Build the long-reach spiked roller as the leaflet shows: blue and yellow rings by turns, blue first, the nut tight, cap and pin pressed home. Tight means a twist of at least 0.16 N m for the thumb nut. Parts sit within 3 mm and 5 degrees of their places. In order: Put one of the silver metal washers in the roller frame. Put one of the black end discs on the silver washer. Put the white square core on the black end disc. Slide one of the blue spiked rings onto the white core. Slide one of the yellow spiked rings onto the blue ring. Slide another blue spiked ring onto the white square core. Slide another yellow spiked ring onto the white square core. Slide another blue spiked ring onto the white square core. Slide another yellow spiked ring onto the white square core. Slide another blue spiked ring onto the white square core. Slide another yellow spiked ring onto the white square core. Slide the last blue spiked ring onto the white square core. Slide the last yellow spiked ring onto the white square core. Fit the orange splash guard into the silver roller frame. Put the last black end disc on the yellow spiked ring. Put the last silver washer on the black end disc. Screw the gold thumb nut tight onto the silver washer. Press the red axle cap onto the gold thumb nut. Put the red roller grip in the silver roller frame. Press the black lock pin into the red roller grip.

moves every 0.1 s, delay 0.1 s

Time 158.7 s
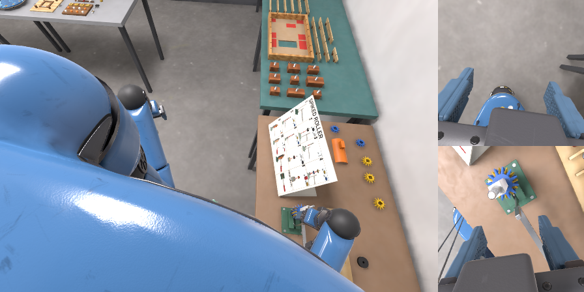C564 R581691267506599511589500453069e537648192 L431660359489594533595500531094e457651278

B503517458
B504520453
B504521449
B504523446
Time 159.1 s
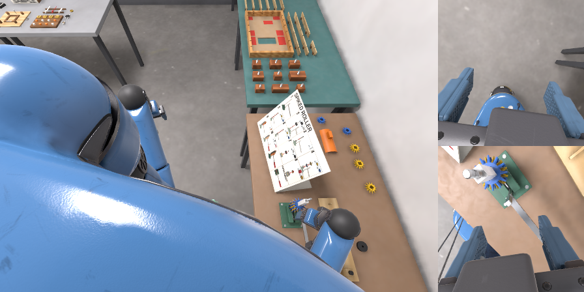C564 R581691267506599512589500453069e536648193 L431660359489594533595500531094e456651279

B505524442
B505526438
B505527434
B506528431
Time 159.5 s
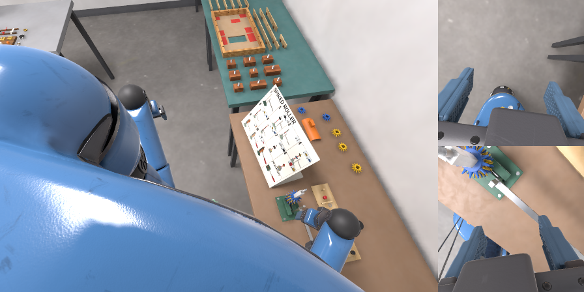C564 R581691267506599511589500453069e535648192 L431660359489594533595500531094e457651279

B507529429
B506531426
B506532423
B507532421
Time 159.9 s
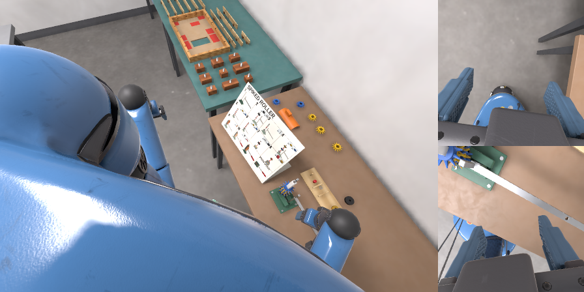C564 R581691267506599511589500453069e535648192 L431660359489594533595500532094e457651280

B507533420
B507534419
B508534417
B508534416
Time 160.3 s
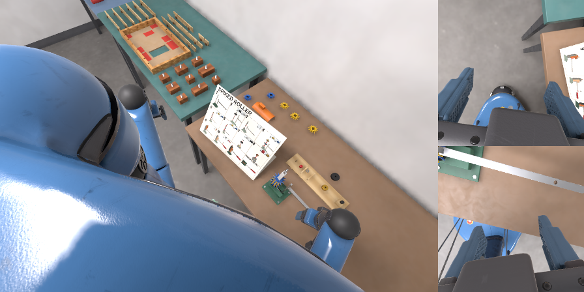C564 R581691267506599512589500453069e535648193 L431660359489594533595500532094e457651280

B507534416
B507535416
R500500500 B508535417
B508534416
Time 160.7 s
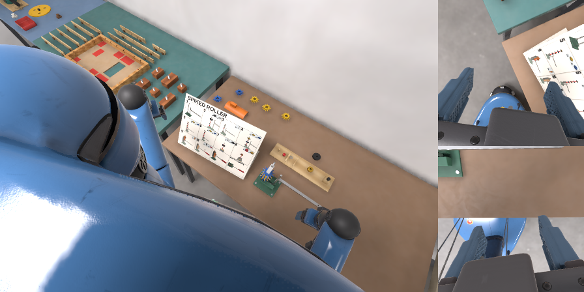C564 R581691267506599511589500453069e535648193 L431660359489594533595500532094e457651280

B507533417
B507534418
B507533420
B507532422
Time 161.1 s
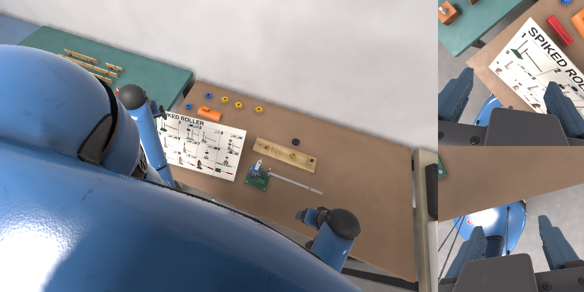C564 R581691267506599511589500453069e535648193 L431660359489594533595500532094e457651280

B507531424
B506531427
B506529429
B506528431
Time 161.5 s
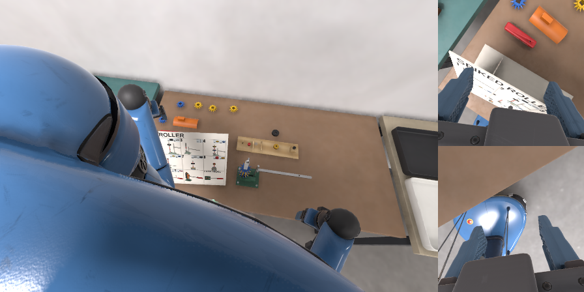C564 R581691267506599511589500453069e536648192 L431660359489594533595500532094e457651279

B505527435
B504526438
B505524442
B505522446
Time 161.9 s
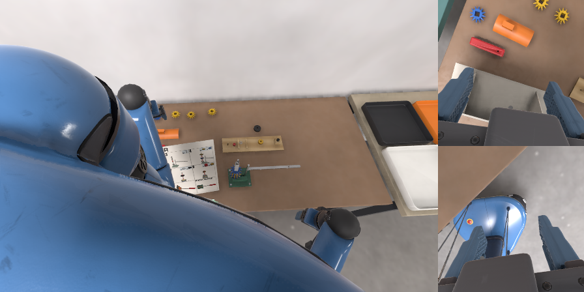C564 R581691267506599511589500453069e536648192 L431660359489594533595500532094e457651279

B504520450
B503519454
B503517458
B502515464
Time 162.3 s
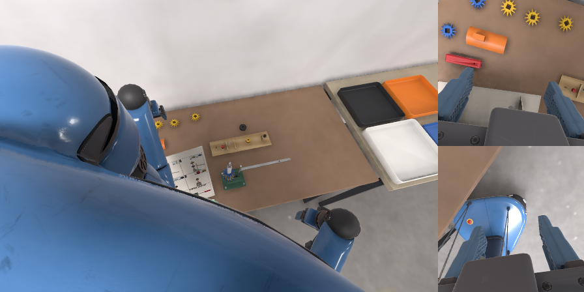C564 R581691267506599511589500453069e536648192 L431660359489594533595500532094e457651278

B502513468
B502512473
B502509478
B501507483
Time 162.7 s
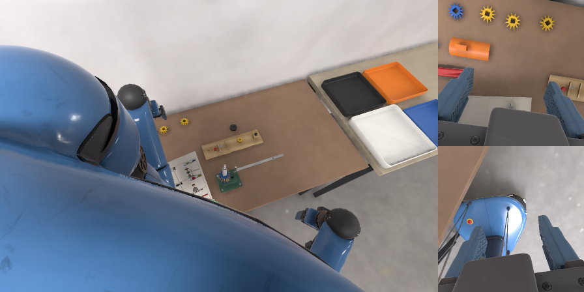C564 R581691267506599511589500453069e537648193 L431660359489594533595500532094e457651278

B501505488
B500503493
hold
hold
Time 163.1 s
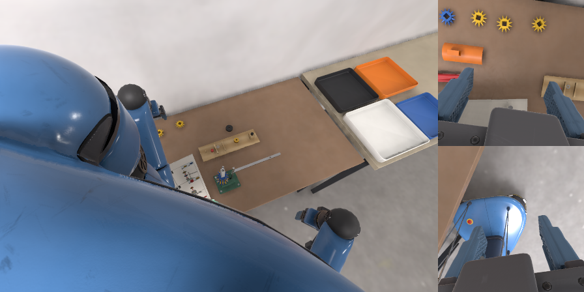C564 R581691267506599511589500453069e538648192 L431660359489594533595500532094e457651277

hold
hold
hold
L502507508499501500500
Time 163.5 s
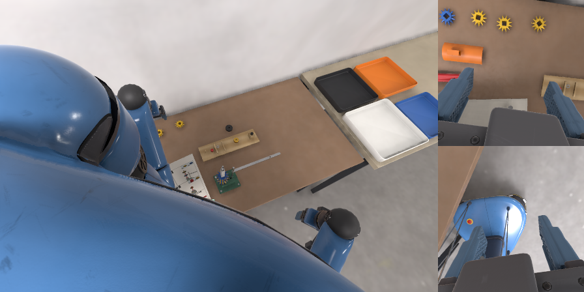C564 R581691267506599511589500453069e538648193 L431660359489594533595500531094e457651278

L504515516498502499493
L505522522497503499500
L506526527496503499489
L506528529496503499500
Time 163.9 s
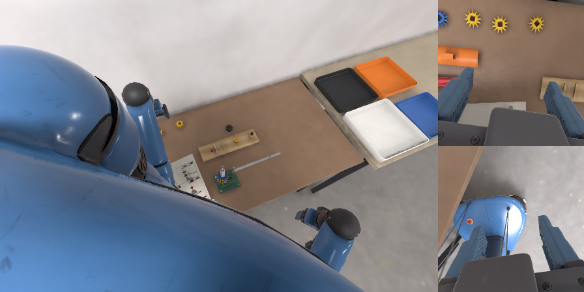C564 R581691267506599511589500453069e538648193 L433668367491595529596500528088e456651283

L506528529496503499496
L506527529496504499500
L506527529496504499496
L506527529497503499500
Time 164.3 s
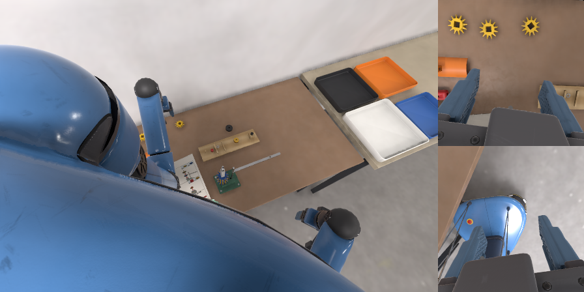C564 R581691267506599511589500453069e538648192 L435681380494597523597501523075e454649293

L506527529497503499496
L506528529496504499500
L505528528496504499500
L504530525497503499500
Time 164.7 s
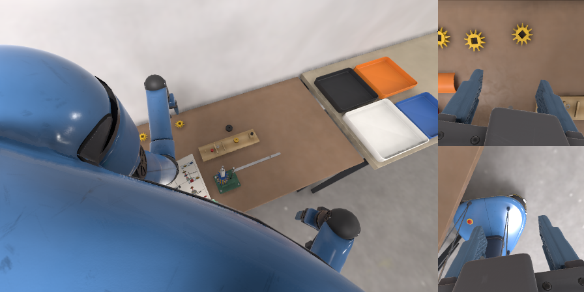C564 R581691267506599511589500453069e538648193 L438694392496599517598501518071e453644306

L503533521498503499500
L502535518498503499500
L501536516497502500503
L501533515498502500500
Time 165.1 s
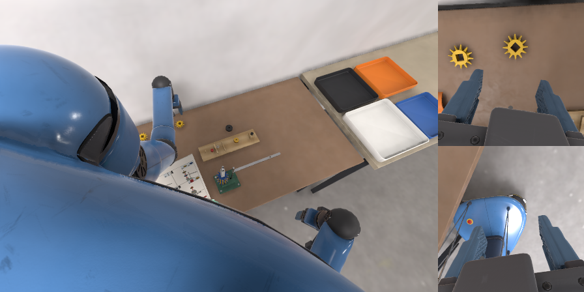C564 R581691267506599511589500453069e538648193 L439709402498599512599500514071e452638318

L502529514498502500500
L501523510499501500496
L501515507499501500500
L501508503
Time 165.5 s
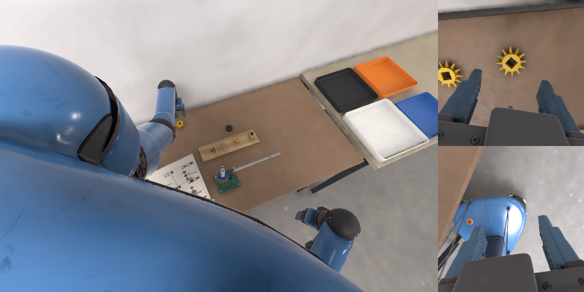C564 R581691267506599511589500453069e538648192 L439721406498600509599501511074e450629330

L500501501501500500506
hold
hold
hold
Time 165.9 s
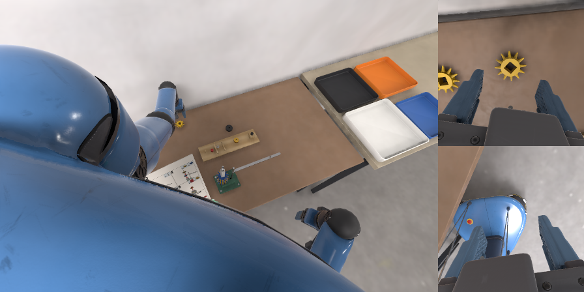C564 R581691267506599511589500453069e538648193 L439722407498600509599501511070e450629331

hold
L500501500
R500505500e500505500 L500505500e499503502
R500512500e500513500 L500511500e499511502
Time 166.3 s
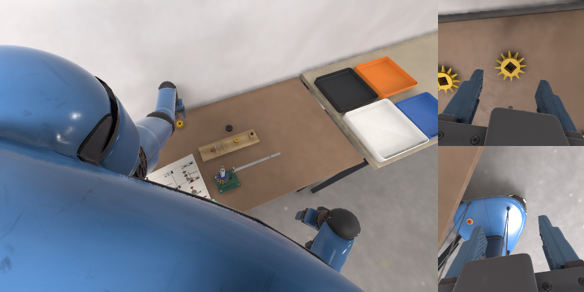C564 R581691267506599511589500453069e538648192 L439722407498600509599501511070e450629331

R500519500e500518500 L500519500e499516503
R500524500e499519499 L500525500e499514506
R500523500e499519499 L500523500e499514505
R500518500e500519500 L500518501e500518501
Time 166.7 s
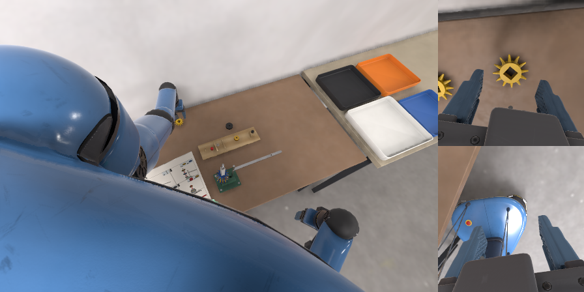C564 R581693267506599511589500453069e538648192 L439724407498600509599501511070e450628333

R500517499e500519500 L500517500e500520500
R500518499e500519500 L500517499e500520499
R500515500e500519501 L500514500e500522497
R500508500e501516501 L500508500e500521495
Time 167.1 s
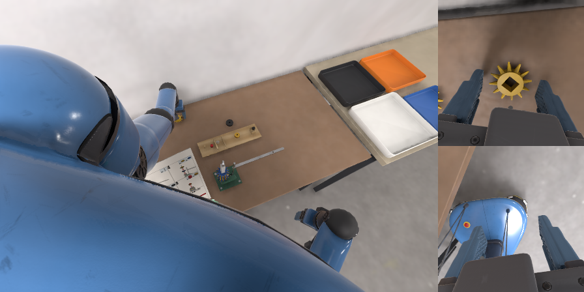C564 R581692267506599511588500453069e538649192 L439724407498600509599501511070e450629332

hold
hold
hold
hold
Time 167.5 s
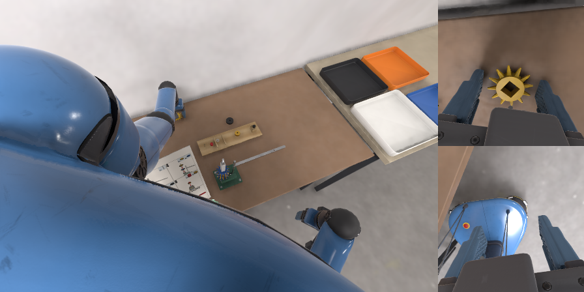C564 R581691267506599511589500453069e538648192 L439722407498600509599501511070e450629331

L500500500500500500494
hold
hold
hold
hold
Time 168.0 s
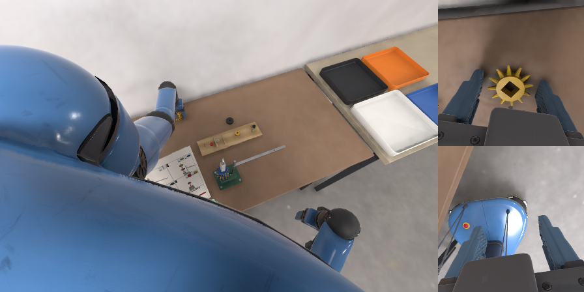C564 R581691267506599511589500453069e538648192 L439722407498600509599501511064e450628331

L500500500500500500494
hold
L500499500500500500494
hold
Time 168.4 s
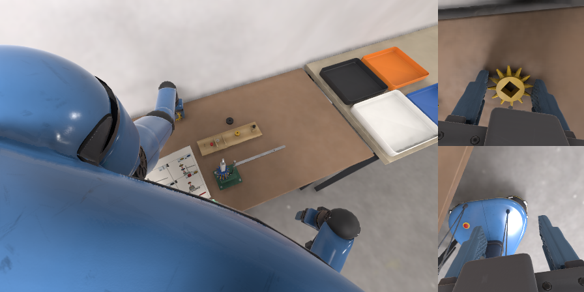C564 R581691267506599511589500453069e538648192 L439722408498600509599501511056e450628331

L500500499
L500500499500500500494
hold
hold
R500499500 L500499500
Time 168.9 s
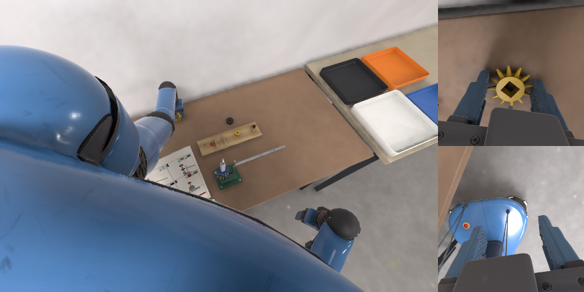C564 R581691267506599511589500453069e538648193 L439722407498600509599501511055e450629331

R500494500e500494500 L500494500e500493501
R500486500e500486500 L500486500e500484501
R500479500e500480500 L500478500e500481500
R500474499e500479501 L500474499e500482496
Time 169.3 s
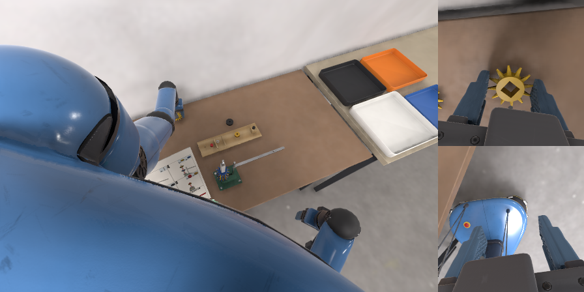C564 R581690267506599511589500453069e538648192 L439722407498600509599501511055e450629330

R500475499e500479501 L500475499e500481497
R500477500e500480501 L500476500e500480499
R500479501e500480500 L500479500e500479500
R500483501e500479499 L500483500e499477503
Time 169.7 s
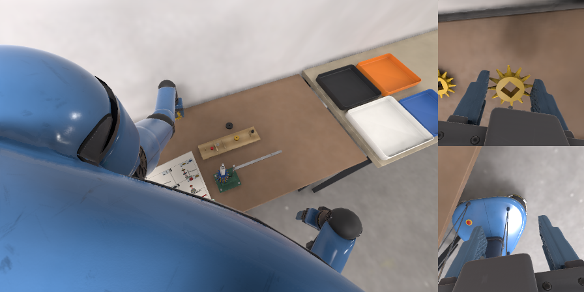C564 R581689267506599511589500453069e538648193 L439720407498600509599501511055e450630330

R500490500e499483499 L500490500e499478506
hold
hold
hold
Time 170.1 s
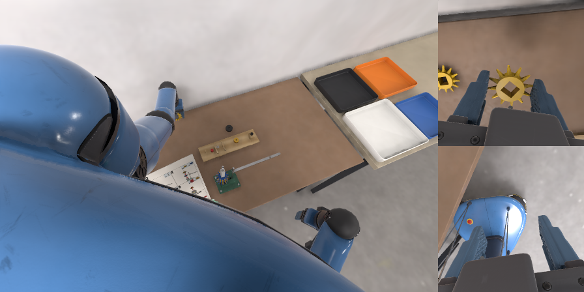C564 R581691267506599511589500453069e538648193 L439722407498600509599501511055e450628331

hold
hold
L506492495500502500500
L513484489500503500500
L520478483501504500500
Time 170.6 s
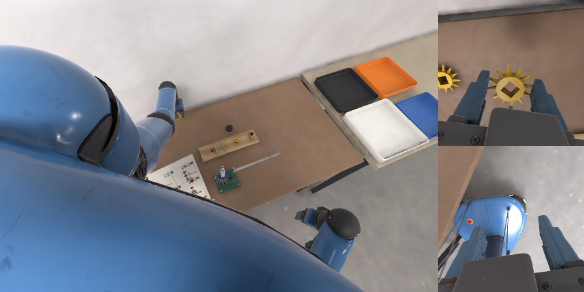C564 R581691267506599511589500453069e538648192 L441720406499600509600501509055e452634325

L523474480501504500500
L524473478501505499500
L524473479501505499500
L524473480500505500500
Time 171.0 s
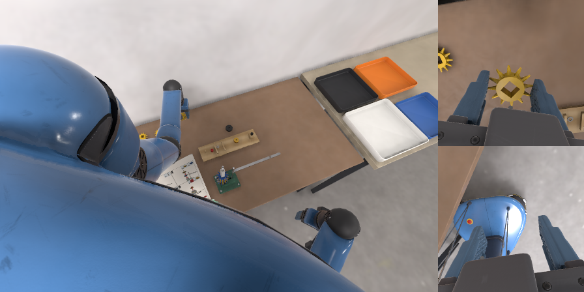C564 R581691267506599511589500453069e538648193 L451709397500599511600500502055e456643310

L524472480500505500500
L525473479500506500500
L526476477500507500500
L526479476501509499500
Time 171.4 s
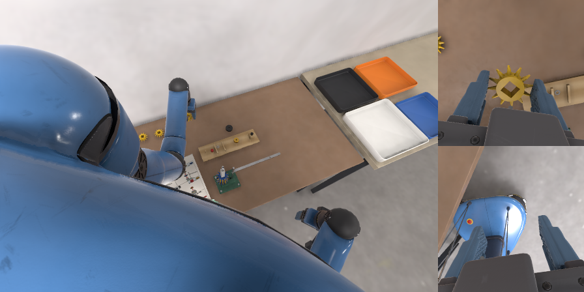C564 R581691267506599511589500453069e538648192 L462697388500599512600501494055e460647300

L527481474501511499500
L528483472501513499500
L529485472501513499500
L529485472501513499500
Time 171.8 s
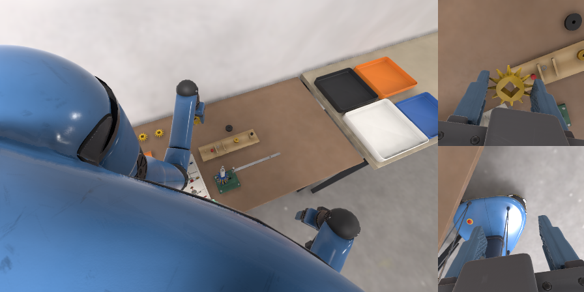C564 R581691267506599511589500453069e538648193 L474689377504599514597500476055e462650290

L528485472501513500500
L526486471501513500500
L525486470501513499500
L524488468501512499500
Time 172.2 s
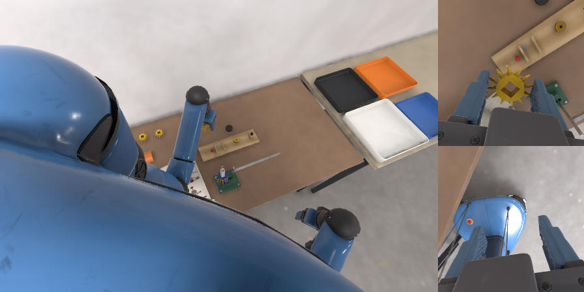C564 R581691267506599511589500453069e538648193 L486682364507599515591501458055e462651281

L522491466500510499500
L519494464500509500500
L517496463500509500500
L515497465499508499500
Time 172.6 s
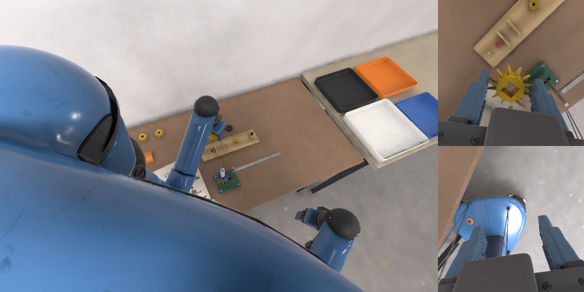C564 R581691267506599511589500453069e538648193 L496678348509598515583501444055e459652271

L513497469499507499500
L511498476500506500500
L508499483500504500500
L504500491
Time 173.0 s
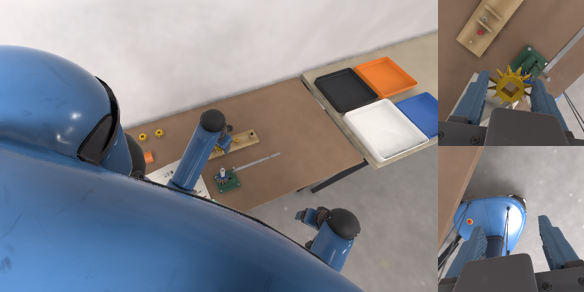C564 R581691267506599511589500453069e538648193 L501677336511598514577501436055e455651266

hold
hold
hold
L500500491
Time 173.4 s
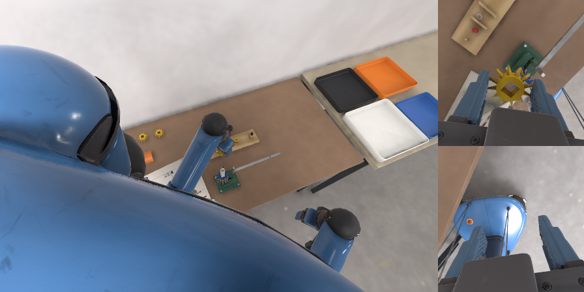C564 R581691267506599511589500453069e538648193 L502677334511598514576500435055e455651265

L501500480
L501500471
L501500467
L501501473
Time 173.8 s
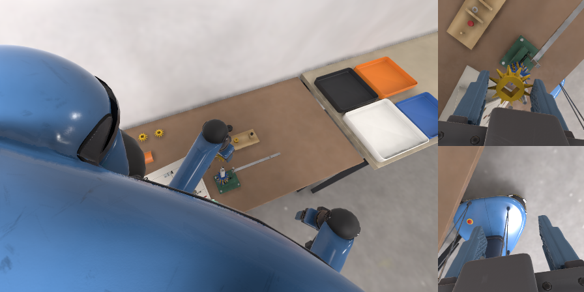C564 R581691267506599511589500453069e538648192 L502678325511598514576501436055e448650258

L501501483
L501502492
L501504498
L500506500499500501500
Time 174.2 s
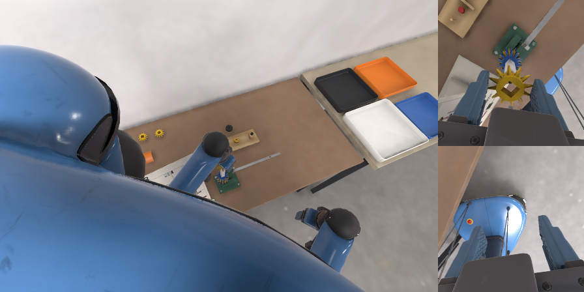C564 R581691267506599511589500453069e538648193 L503678318511598514576500435055e445649256

L500508500
L500510500498500501500
L500513500497500502500
L500516500497500503500
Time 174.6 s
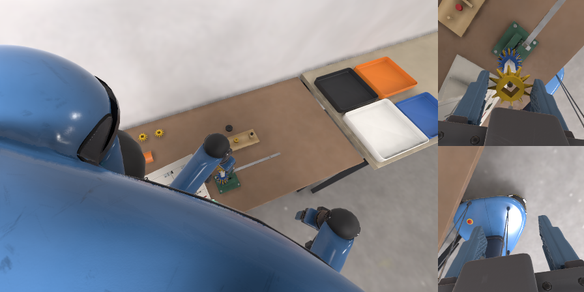C564 R581691267506599511589500453069e538648193 L503683318509599511576500436055e445650257

L500517500497500503500
L500514500
L500509500499500501500
L499505500
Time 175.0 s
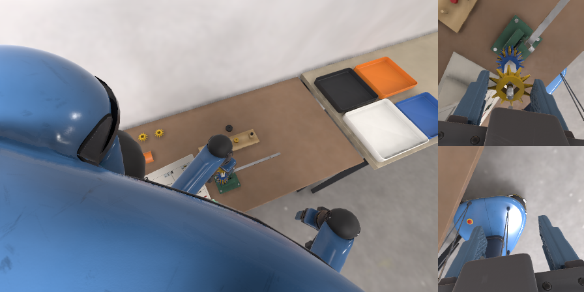C564 R581691267506599511589500453069e538648192 L503689318506600508576500435055e446650257

hold
hold
L500500500
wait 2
L500500499
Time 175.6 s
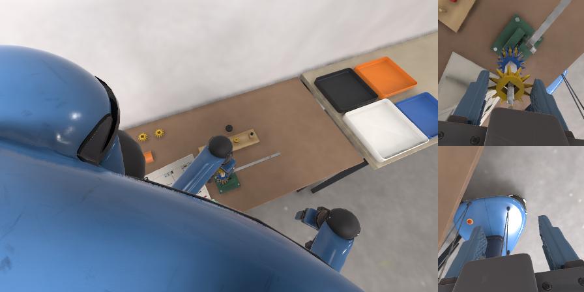C564 R581691267506599511589500453069e538648193 L503690318506600507576501435055e446650257

L500501498500501500500
L500502498
L500502499
hold
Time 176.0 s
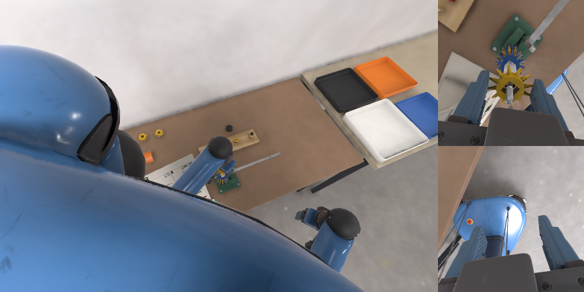C564 R581691267506599511589500453069e538648193 L503691318506600507576501435055e445650257

L500501500
L500502500
L499502500
L499502500
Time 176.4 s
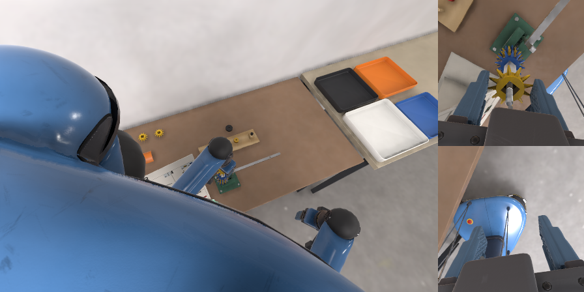C564 R581691267506599511589500453069e538648193 L503692318506600507576501435055e445650257

L500502500
L500503500
L500505500
L500506500
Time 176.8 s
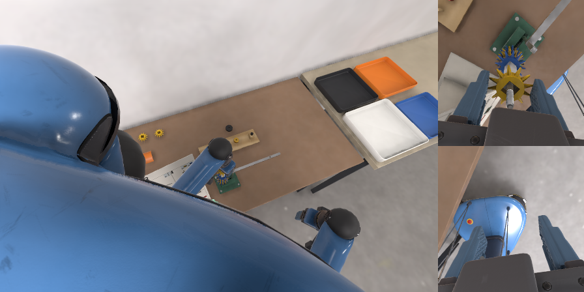C564 R581691267506599511589500453069e538648193 L503693318506600507576501435055e445649257

L500506500
L500505500
L500505500
L500505500
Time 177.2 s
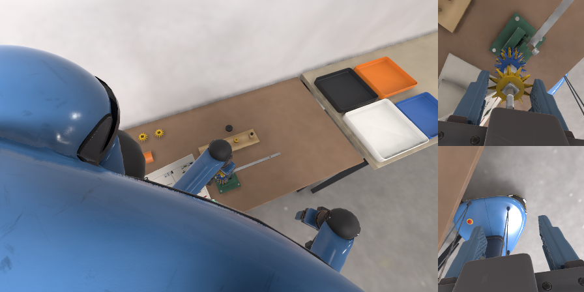C564 R581691267506599511589500453069e538648193 L503696318506600507576501435055e445649256

L500505500
L500505499
L500505499
L500505500
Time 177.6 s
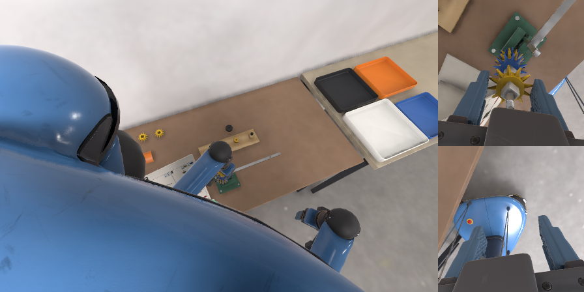C564 R581691267506599511589500453069e538648193 L503699318506600508576501435055e444649256

L500505500
L500506500
L500504500
hold
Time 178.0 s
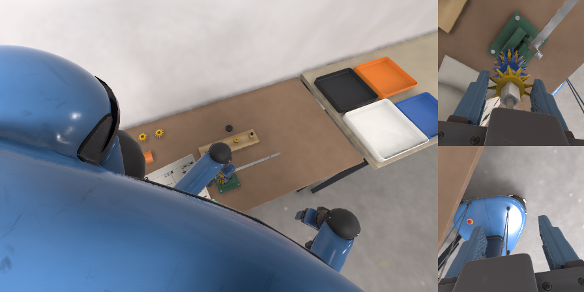C564 R581691267506599511589500453069e538648193 L503701318506600507576501435055e444649256

L500500500
hold
hold
L500500500500500500514
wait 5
